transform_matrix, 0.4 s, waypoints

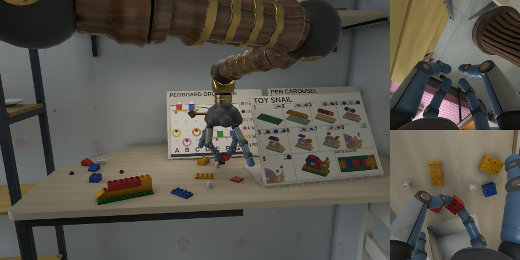R 709 -423 68, 0 0 -100, 71 -71 0, 25, tips 0 -23 178, 130 0 170, 0 22 178, -130 0 170. L 387 427 296, 0 0 -100, 0 -100 0, 30, tips 0 25 178, 25 0 178, 0 -25 178, -25 0 178. Camera -227 -487 374, 96 17 -23, 17 -99 -2
right matrix: 0.707 0.707 -0.001 0.709 0.707 -0.707 -0.002 -0.423 -0.002 0.001 -1.000 0.068; gripper: 0.025; thumb: 0.000 -0.023 0.178; index: 0.130 0.000 0.170; middle: 0.000 0.022 0.178; ring: -0.130 0.000 0.170
left matrix: 1.000 -0.004 0.001 0.387 -0.004 -1.000 0.004 0.427 0.001 -0.004 -1.000 0.296; gripper: 0.030; thumb: 0.000 0.025 0.178; index: 0.025 0.000 0.178; middle: 0.000 -0.025 0.178; ring: -0.025 0.000 0.178

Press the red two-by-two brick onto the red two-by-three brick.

right matrix: 0.393 0.919 -0.003 0.652 0.919 -0.393 -0.004 -0.351 -0.004 -0.001 -1.000 0.090; gripper: 0.010; thumb: 0.000 -0.004 0.167; index: 0.121 0.000 0.175; middle: 0.000 -0.005 0.160; ring: -0.121 0.000 0.175
left matrix: 1.000 -0.005 0.002 0.386 -0.005 -1.000 0.002 0.427 0.002 -0.002 -1.000 0.295; ring: -0.025 0.000 0.179
